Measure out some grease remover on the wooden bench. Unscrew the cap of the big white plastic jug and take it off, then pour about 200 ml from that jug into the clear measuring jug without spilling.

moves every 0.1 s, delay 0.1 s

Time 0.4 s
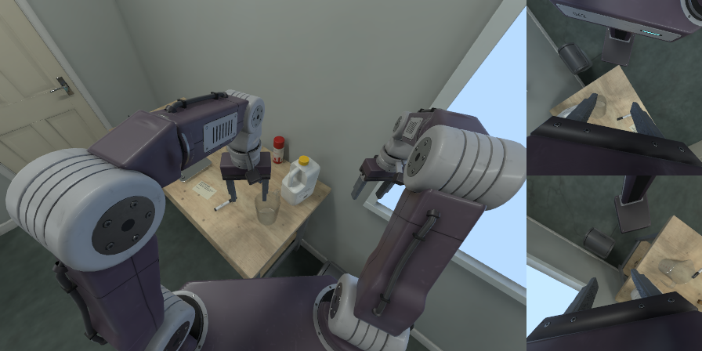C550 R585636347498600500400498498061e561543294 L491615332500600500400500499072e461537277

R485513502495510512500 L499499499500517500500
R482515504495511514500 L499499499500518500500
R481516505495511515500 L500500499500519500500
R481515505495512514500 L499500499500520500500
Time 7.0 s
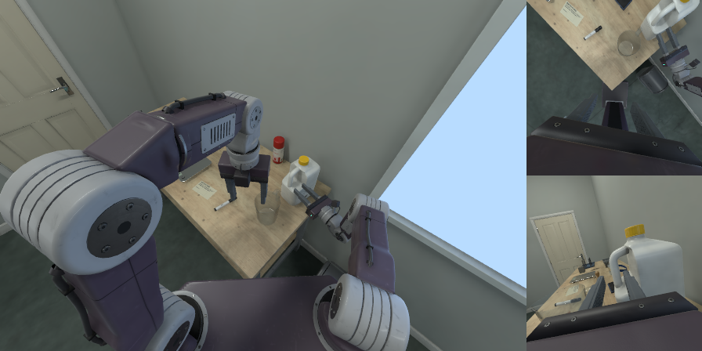C550 R541687397442500581581500558039e575625326 L490616332500600500599500485072e460537276

R485498522 L499499498
R486499521
R486499520
R486500518
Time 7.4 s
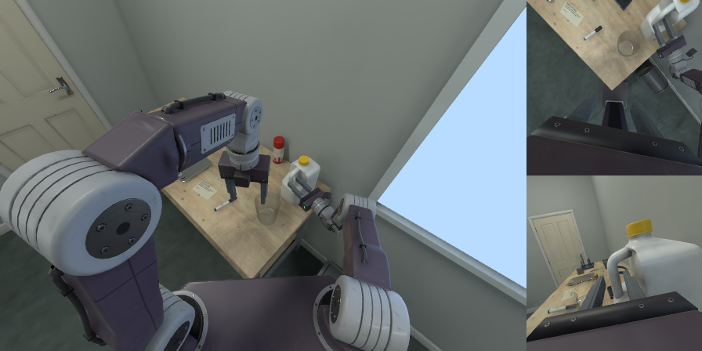C550 R535687406442500581581500558039e568627328 L490615332500600500599500485072e460537276

R486500516
R489500512
R493499507
R496499503
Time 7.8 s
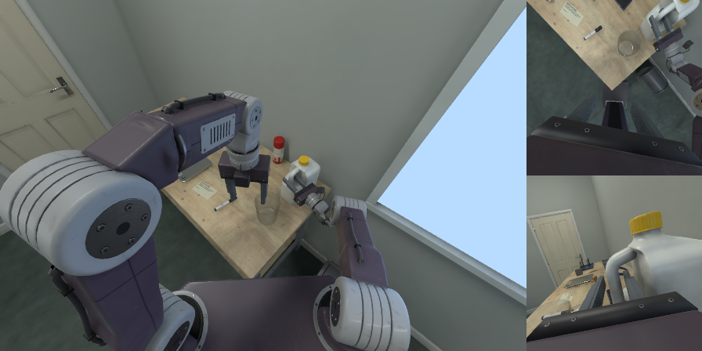C550 R530687413442500581581500558039e563630328 L490615332500600500599500485072e461537276

hold
hold
R500499499500500500461
hold
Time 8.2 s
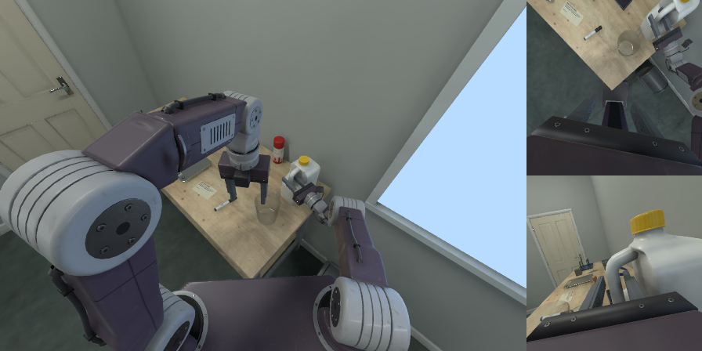C550 R530687413442500582582500558039e562630329 L490615332500600500599500485072e460537276

hold
R499499498
hold
hold
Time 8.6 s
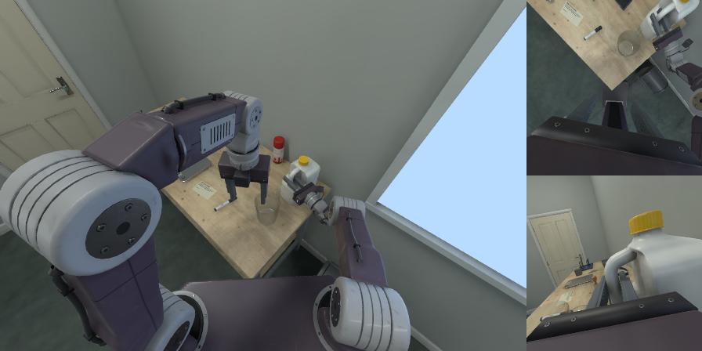C550 R530687413442500582582500558024e562630328 L490616332500600500599500485072e460537276

R499497498
R499493498
R499482497
R498470497
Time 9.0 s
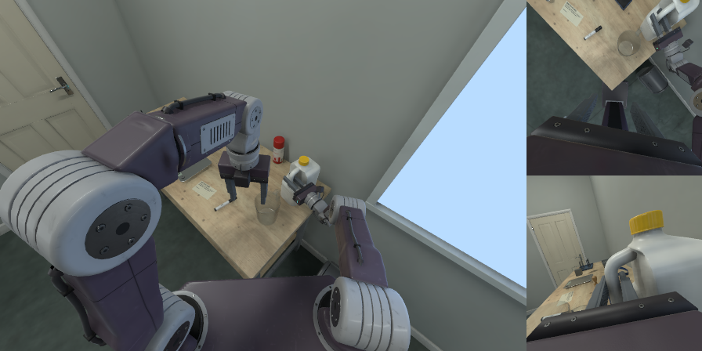C550 R530686412442501582582502558024e562629328 L490615331500600500599500485072e460536275

R497457495503499498500
R497447492504497498500
R497442490
R497442489504497499500
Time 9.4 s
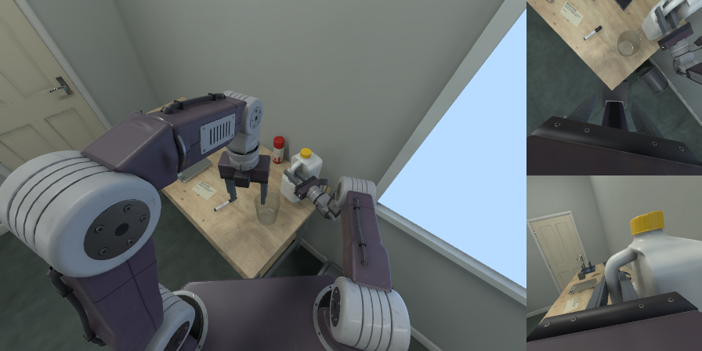C550 R529670410442502581581503558024e563612332 L490615331500600500599500485072e460536275

R497445486504495499500
R497449481504493499500
R496459470503492498500
R494468459503490499500
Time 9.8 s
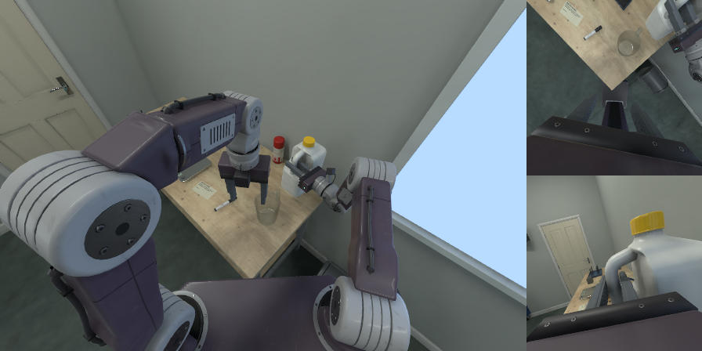C550 R529651403437502577577503563024e565591330 L490616331500600500599500485072e460536275

R493476452504488499500
R492481448504487499500
R493486448504487499500 L500499498
R493490448503487499500 L502500500
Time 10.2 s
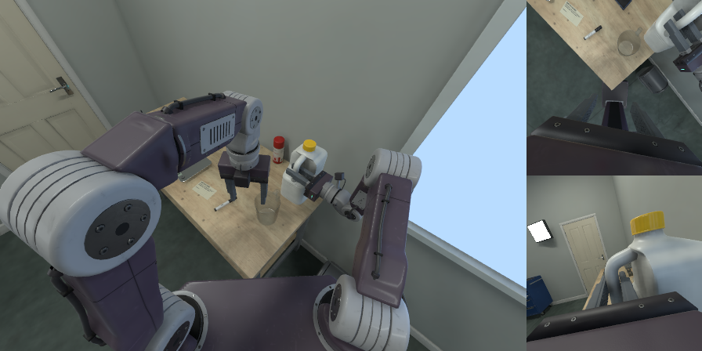C550 R526643384426502567567503574024e570580325 L490615331500600500599500485072e460536275

R493497449504486499500 L511505505500502500500
R493504449504486499500 L521510511500504500500
R494510448503487500500 L533514517500505500500
R495514448502488499500 L541517521501506500500
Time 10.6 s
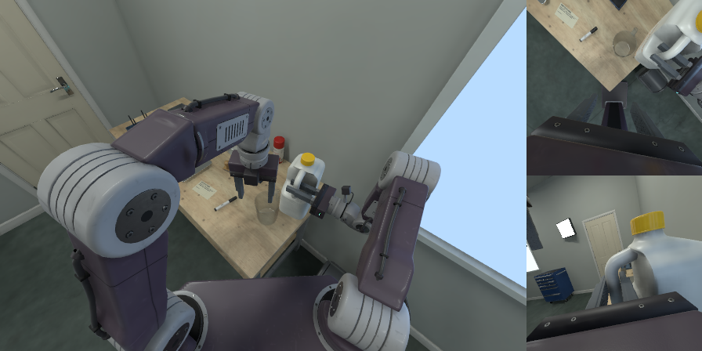C550 R524644363415501552552502585024e578580322 L497618335500600499598500481072e464538280

R495520452502489499500 L544519522501507500500
R496527460503490499500 L544518520501507499500
R496536472503493499500 L543518520501506499500
R496543481502495499500 L542518520501506499500
